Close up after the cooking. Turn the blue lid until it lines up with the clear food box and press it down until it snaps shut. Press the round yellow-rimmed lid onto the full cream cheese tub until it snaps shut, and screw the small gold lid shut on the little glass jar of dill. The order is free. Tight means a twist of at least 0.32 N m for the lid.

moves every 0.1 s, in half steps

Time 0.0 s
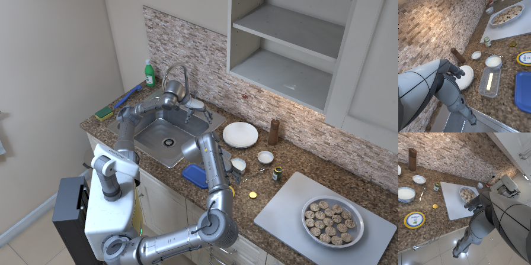C544 R515801492505600500599495509104t509490633i525612635m507613635r489613631e507756405 L490823604501600500400501491104t509510633i525388635m506387635r489387631e398828620

R498498497 L498498497
hold
R498494497
R498490497e502494503 Le499498498
R496486498e502488503
R496482498e502484503 Le495494496
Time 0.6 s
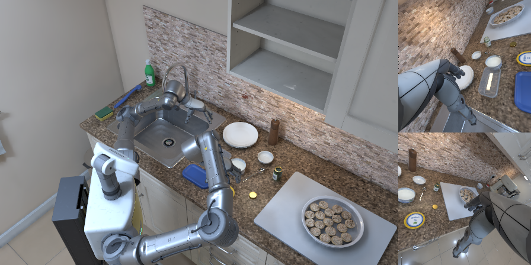C544 R515799492505600500599495509104t509490633i525612635m507613635r489613631e507755405 L490823604500600499400500491104t509510633i525388635m506387635r489387631e397828620

R498480497e501482502 L498500497e495494496
R498476497e501478502 Le495492496
R498472497e500474503 Le494492495
R499468498e501472504 Le491490494
R499464498e502470503 Le490490493
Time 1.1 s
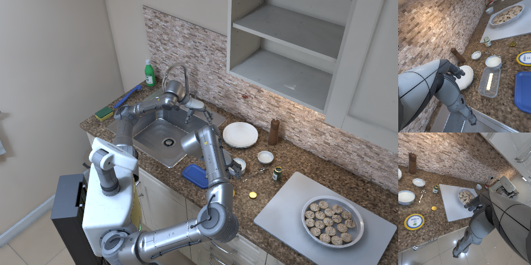C544 R516792492505600500599495509104t509490633i525612635m507613635r489613631e507748405 L490823604501600499400500491104t509510633i525388635m506387635r489387631e395826619

R498462497e502466503 Le490488493
R498460497e501462502 Le489486491
R498460497e501460502 Le489486491
R496458498e502460503 Le489486491
R496456498e502460503 Le487486489
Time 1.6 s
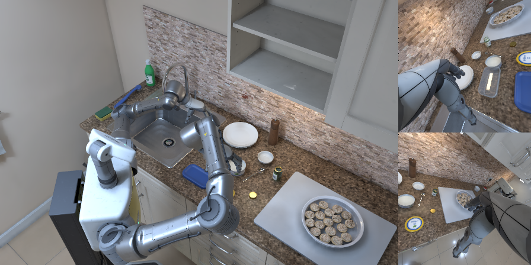C544 R515781492505600500599495509104t509490633i525612635m507613635r489613631e507737405 L490823604500600499400500491104t509510633i525388635m506387635r489387631e392822616

R498454497e501458502 Le489484488
R498452497e501458502 Le489482488
R498452497e500458503 L498500497e489482488
R498452497e500458503 Le489484488
R498454497e500458503 Le491482487
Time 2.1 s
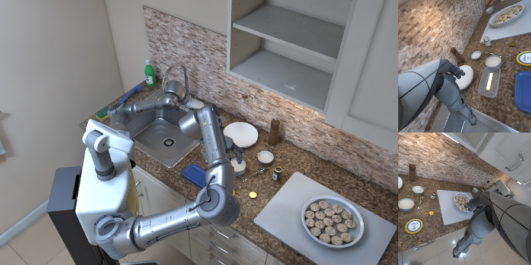C544 R516768492505600500599495509104t509490633i525612635m507613635r489613631e507725405 L490823604500600499400500491104t509510633i525388635m506387635r489387631e389817613

R498454497e500458503 Le491480487
R498456497e502460503 Le491482487
R498456497e502460503 Le491482487
R498458497e502460503 Le492480486
R498462497e502460503 L498496497e492480486
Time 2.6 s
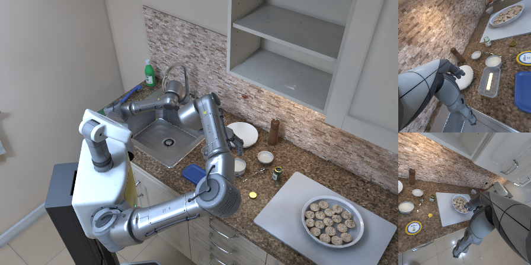C544 R516756492505600500599495509104t509490633i525612635m507613635r489613631e507714405 L490823604500600499400500491104t509510633i525388635m506387635r489387631e386812609

R496464498e502464503 Le493482487
R496466498e502468503 Le495484489
R498470497e501472502 Le496486491
R498474497e501476502 L497496500e497486492
R498476497e501480502 Le498490494
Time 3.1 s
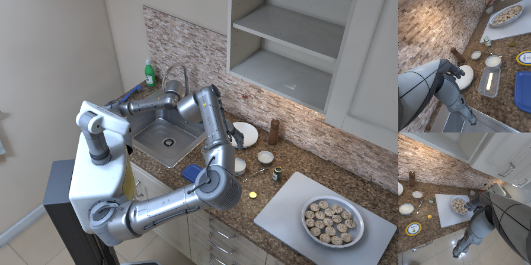C544 R516749492505600500599495509104t509490633i525612635m507613635r489613631e507705405 L489823604500600499400500491104t509510633i525388635m506387635r489387631e384808606

R498478497e502484503 Le499492496
R498484497e502488503
R498488497
R498492497
hold
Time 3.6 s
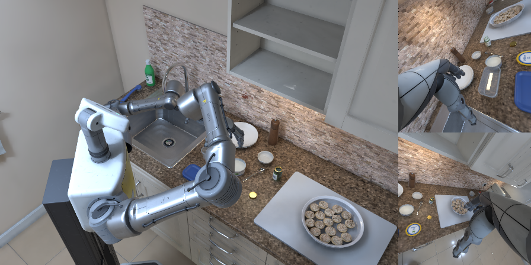C544 R516746492505600500599495509104t509490633i525612635m507613635r489613631e507702405 L489823604500600499400500491104t509510633i525388635m506387635r489387631e383806605

hold
L506502491500492500500
L514510485500484500500
L524522478500476500500
L530530474502470499500
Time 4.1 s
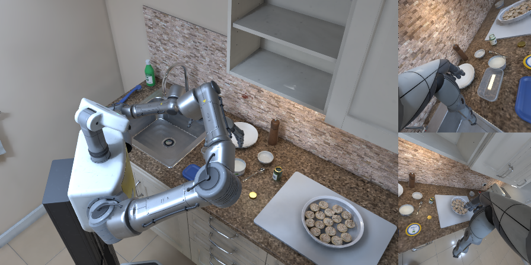C544 R516746492505600500599495509104t509490633i525612635m507613635r489613631e507702405 L494827601500600499403500477104t509510633i525388635m506387635r489387631e387810604

L533532471502466499500
L533530471500466500500
R495498496 L531530471500466500500
L529532472502466499500
L530532474502466499500
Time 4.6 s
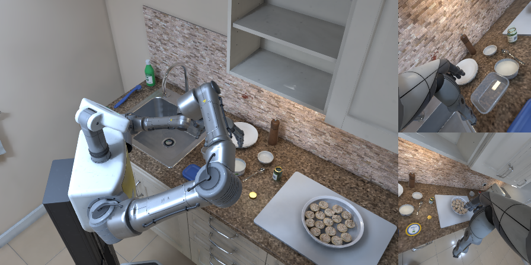C544 R515746492505600500599495509104t509490633i525612635m507613635r489613631e507702405 L503836594501600500415501447104t509510633i525388635m506387635r489387631e400821598

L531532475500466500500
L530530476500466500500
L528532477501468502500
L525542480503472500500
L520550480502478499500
